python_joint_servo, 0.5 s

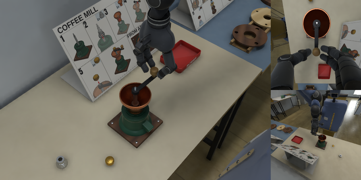R joints 150 25 -122 132 -51 37 -165, 507 -60 213, 0 0 -100, 100 0 0, 28, tips 0 -26 176, 15 24 178, -15 25 178. Torso joints 494. Camera 103 434 873, 45 -45 -77, -71 -70 0
arm.servo_j([2.625, 0.429, -2.137, 2.312, -0.888, 0.653, -2.877])
arm.gripper.move(0.028)
arm.move_thumb(0.000, -0.026, 0.176)
arm.move_index(0.015, 0.024, 0.178)
arm.move_middle(-0.015, 0.025, 0.178)
torso.move(0.494)

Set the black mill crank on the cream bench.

arm.gripper.move(0.013)
arm.move_thumb(0.000, -0.018, 0.176)
arm.move_index(0.015, 0.017, 0.178)
arm.move_middle(-0.015, 0.017, 0.178)
